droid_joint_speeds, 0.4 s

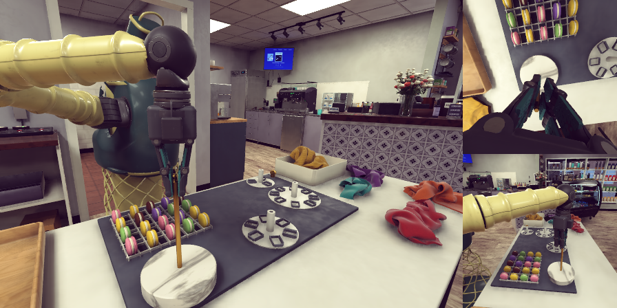R joints 109 49 78 84 102 93 -110, 839 -346 1019, 0 0 -100, 58 81 0, 10. Torso joints 555. Camera 1190 -568 1180, -66 71 -24, 73 68 2

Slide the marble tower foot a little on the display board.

[0.02, -0.01, 0.00, 0.00, -0.02, 0.00, 0.00, 1.00, -0.001]
